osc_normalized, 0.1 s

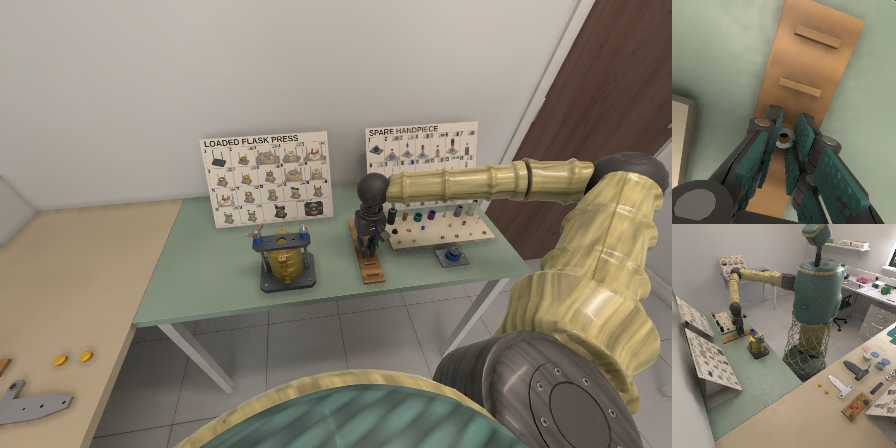R 522 -430 810, 0 0 -100, 40 91 0, 15. Base. Head -33 44. Camera 119 -46 1449, 60 -40 -70, -55 -83 0

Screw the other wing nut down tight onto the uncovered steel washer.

[-0.002, 0.000, 0.032, 0.000, 0.000, 0.000, 1.00, 0.000, 0.000, 0.000, 0.000, 0.000]
